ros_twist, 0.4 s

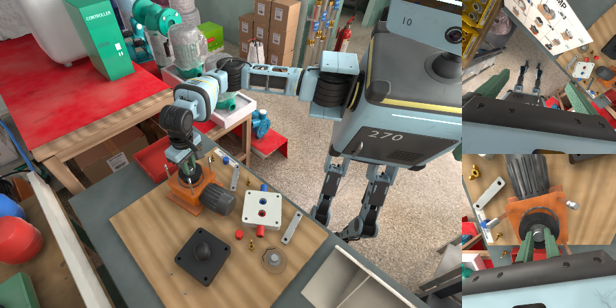R 344 -646 152, 0 0 -100, 95 -30 0, 21. L 432 -20 479, 0 0 -100, 0 -100 0, 110. Base. Camera 782 -348 772, -64 -22 -74, -28 96 -3

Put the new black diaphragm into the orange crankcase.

right_twist: {linear: {x: 0.000, y: 0.000, z: -0.016}, angular: {x: 0.00, y: 0.00, z: 0.00}}
right_gripper: {position: 0.000}
left_twist: {linear: {x: 0.000, y: 0.000, z: 0.000}, angular: {x: 0.00, y: 0.00, z: 0.00}}
left_gripper: {position: 0.110}
cmd_vel: {linear: {x: 0.000, y: 0.000}, angular: {z: 0.000}}
